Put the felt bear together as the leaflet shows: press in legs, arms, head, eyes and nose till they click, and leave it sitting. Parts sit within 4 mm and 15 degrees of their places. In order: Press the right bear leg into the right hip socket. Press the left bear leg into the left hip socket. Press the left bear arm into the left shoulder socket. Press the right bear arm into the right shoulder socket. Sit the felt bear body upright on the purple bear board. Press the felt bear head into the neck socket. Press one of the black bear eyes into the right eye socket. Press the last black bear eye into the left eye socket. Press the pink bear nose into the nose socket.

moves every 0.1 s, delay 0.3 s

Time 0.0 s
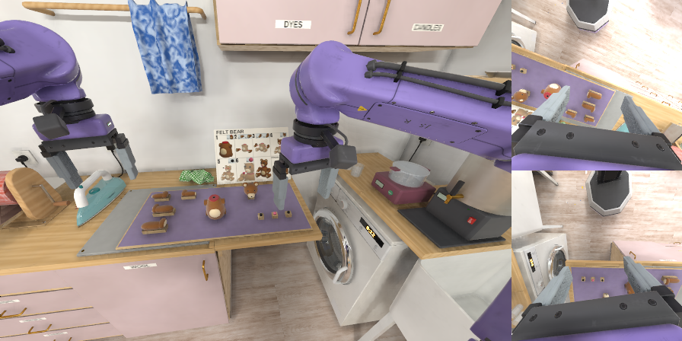C531 R524563317501600500405501468094e595528279 L419556327500600498405500468094e419522245 E481531

hold
R500497500 L500497500
R500491500e500491500 L500491500e500491500
R500482500e500482500 L500482500e500482500
R500473500e500474500 L500473500e500474500
R500467499e498470498 L500467499e502472501
R500467499e498470498 L500467499e502473501
R500471500e499472499 L500471500e501473501
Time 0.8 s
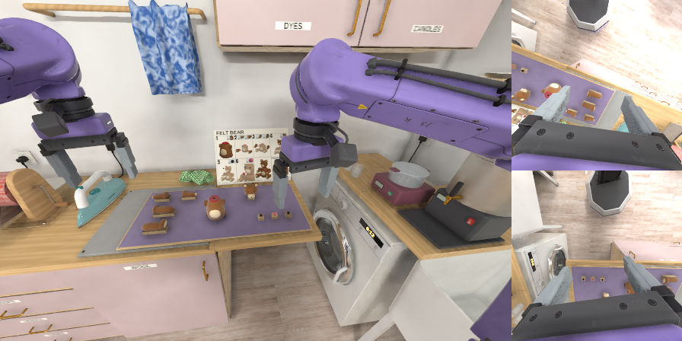C532 R524563317501600500405501468094e595528279 L419555327500600498405500468094e419522245 E481531

R500473500e500473500 L500473500e500473500
R500475500e501474501 L500475500e499473500
R500479500e502476502 L500479500e498473498
Re502484502 Le498481498
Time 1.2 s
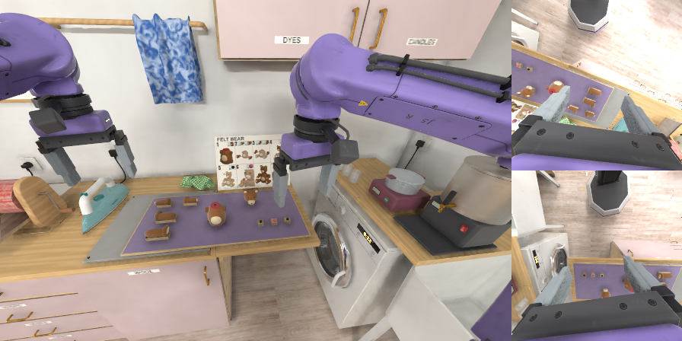C531 R524561317502600500405502468094e595528279 L419554327500600498405500468094e420522245 E481531

hold
hold
hold
B501500500
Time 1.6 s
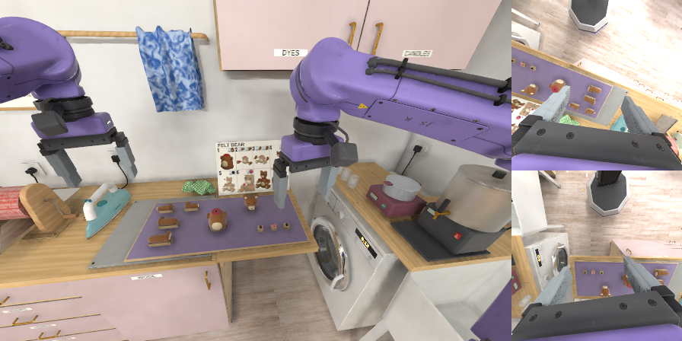C531 R524562317501600500405501468094e595527279 L419555327500600498405499468094e419522245 E481531

B507500497
B520500492
B535500486
B547499481
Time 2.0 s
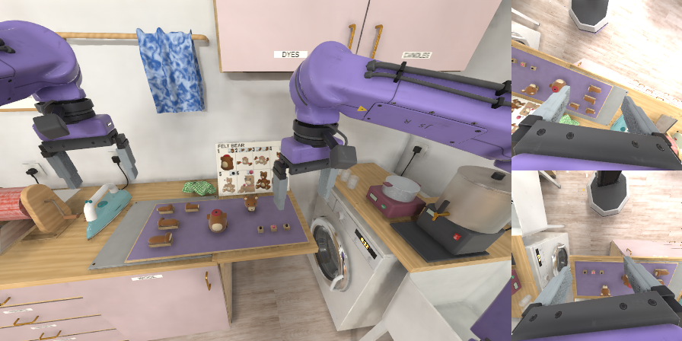C531 R524563317502600500405501468094e595528279 L419556327500600498405500468094e419522245 E481531

B556499476
B562499475
B564499475
R501499498 B562498475
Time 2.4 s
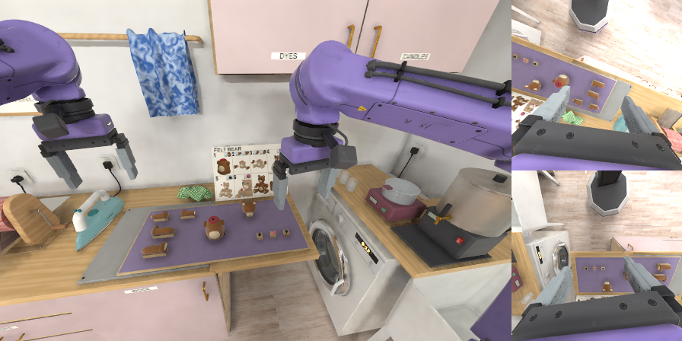C531 R524563317501600501405502468094e595529281 L419555327500600499405500468094e419522246 E481531

B555499477
L501499499 B545499482
B533499487
B519500492
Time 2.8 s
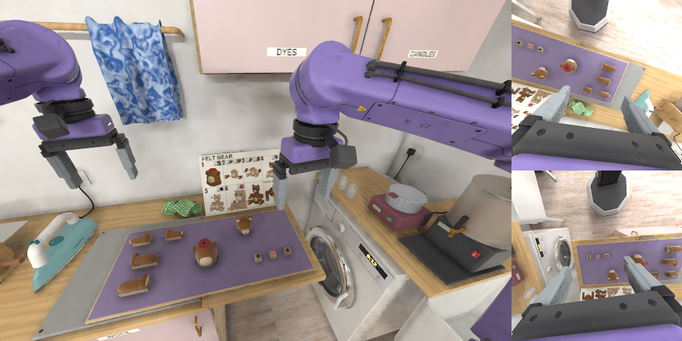C532 R524563317502600500405502468094e596528279 L419556327500600498405500468094e419522244 E481531

hold
hold
hold
hold
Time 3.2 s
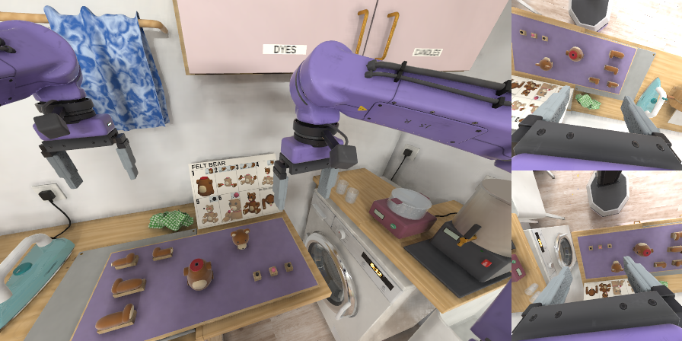C532 R524563317502600500405501468094e596528277 L419556326500600498405499468094e420522243 E481531

hold
hold
hold
hold
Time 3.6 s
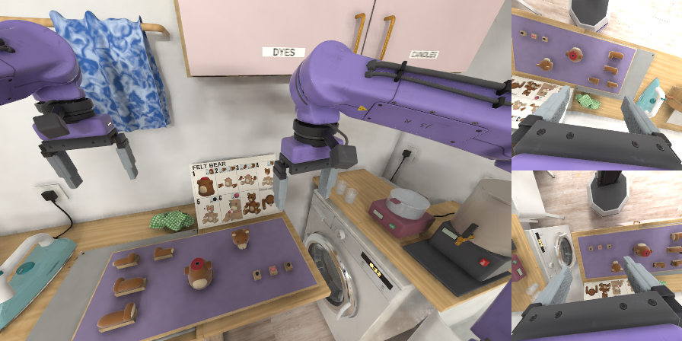C531 R524563317501600501405502468094e595528280 L419555327500600499405500468094e419523246 E481531

hold
hold
hold
hold
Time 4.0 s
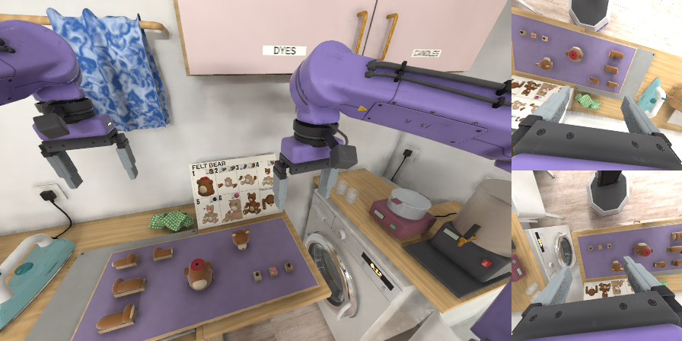C531 R524563317501600500405501468094e595528279 L419556327500600498405500468094e419522245 E481531

E502502
E517519
E544548
E572579
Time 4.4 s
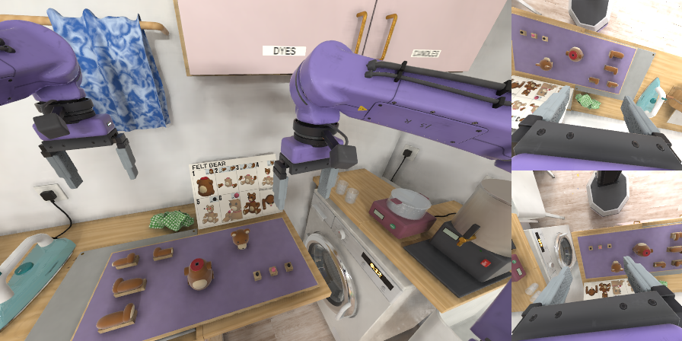C532 R524563317502600500405501468094e596528279 L419556327500600498405500468094e419522245 E481531

E587595
E581589
E556561
hold
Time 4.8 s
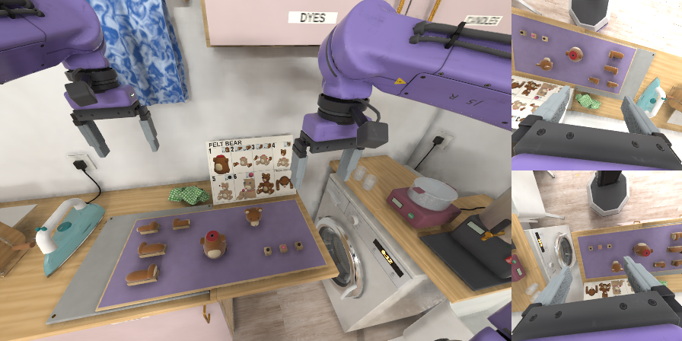C540 R536560314502600500402501481094e602525267 L433552338500600498402500481094e423519257 E489540

hold
hold
hold
hold
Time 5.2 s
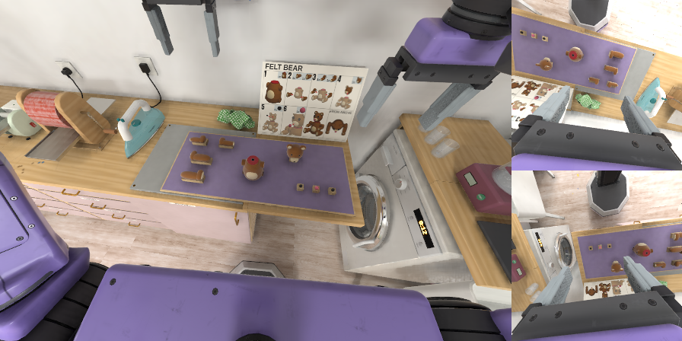C558 R559553304501600500400502509094e609518241 L467545355499600498400500509094e434512280 E505557

hold
R492509507501498508500e514515511 L496508497500505500460
R484518514503496517500e527532522 L491517495500511500460
R474528522503495529500e536548528 L486528494500518500460
R467532527503494536500e535553525 L484535494500523500500
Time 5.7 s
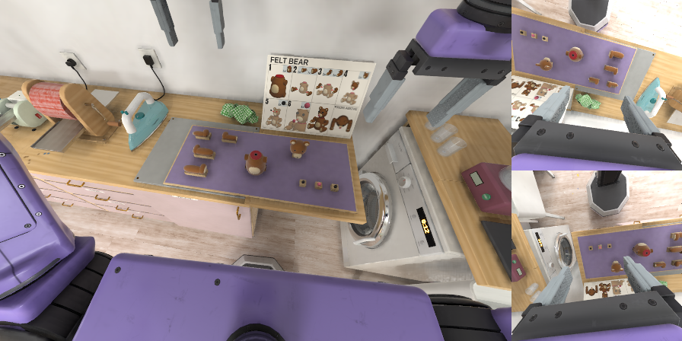C558 R560553304501600500401501510094e609518239 L468545356499600498401500510094e435512281 E506558

R461534529503494542500 L482539493500526500500
R458533530503495545500 L480541492500527500476
R456531529502497547500 L478542490500528500500
R456529529500500548500 L477543490500528500500
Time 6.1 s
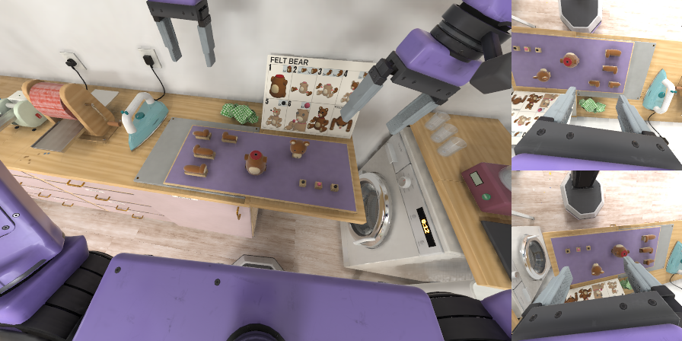C558 R552560310476597501403476505094e618530247 L465553354499600499404499527074e427512280 E506558

R457525529498505548500 L477544490500528500500e461519501
R460523530496509547500 L478545490499528500500e462522502
R462521529494514544500 L478545490499528500500e463525502
R464520529492519540500 L478545491500528500500e466526502
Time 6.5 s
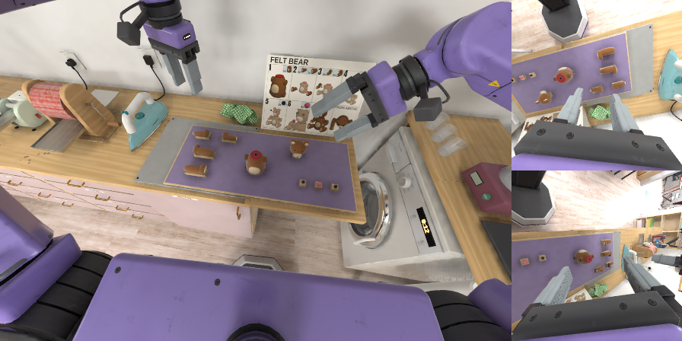C558 R535571320426567500433426500094e625546253 L457569351498600499419499559050e414515279 E506558

R465519528490523535500 L478544491500527500500e468527501
R467519526488526530500 L478543491500527501500e470527500
R470519524486528524500 L478543490500527501500
R474519522484528518500 L478543490500528500500
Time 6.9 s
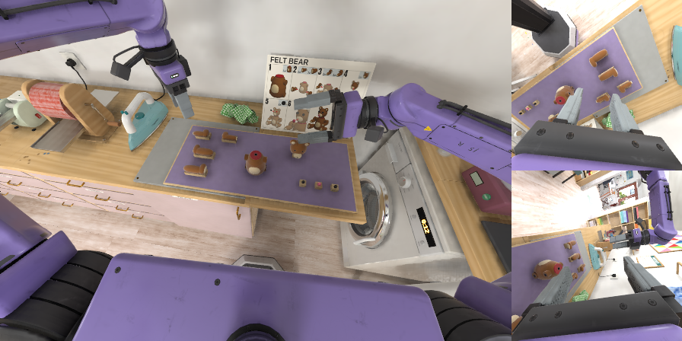C558 R522578330403524510477404514094e628559257 L450584348498600499443500582050e401523279 E506558

R478519519483526511500 L478542490500528500500
R480519516482524506500 L478542490500527500500
R482519514481523502500 L480543491500525501500
R483520513479523498500 L482545492500523500500e481531497
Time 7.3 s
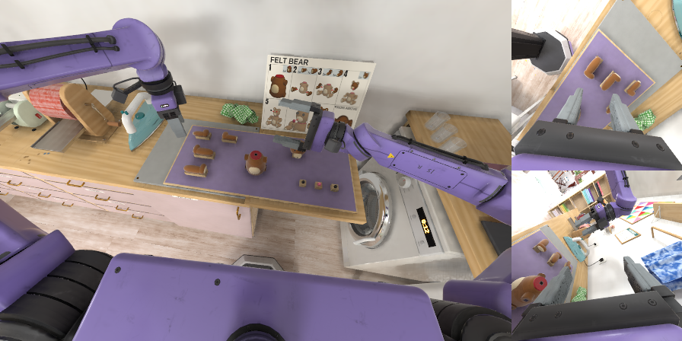C558 R512583339407502537511406531094e627572262 L443599345498600500472499596050e391533279 E506558

R484522513475523494500 L485546494500520500500e484529498
R484523511472522490500 L487546494500517500500e487527499
R485526509468521485500 L490545496500512500500e492521502
R487530506464518481500 L493543496500508500500e495517504
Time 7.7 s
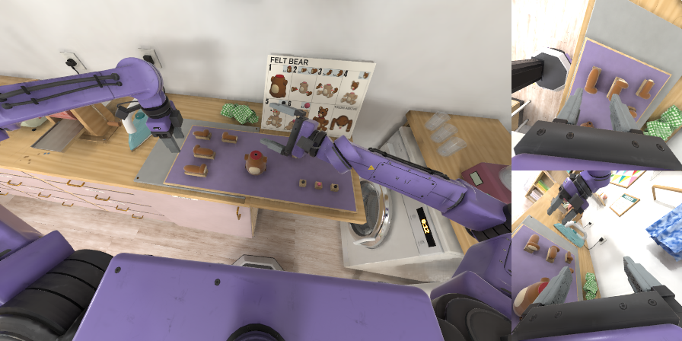C558 R507589343418509556522413545094e623586266 L437611342498600501498499600050e384542278 E506558

R490532503461516476500 L496538498e499513506
R492533500459513473500 L499533500e501510506
R494533497458510471500 L500527501e502508506
R496531494457508470500 L500521501
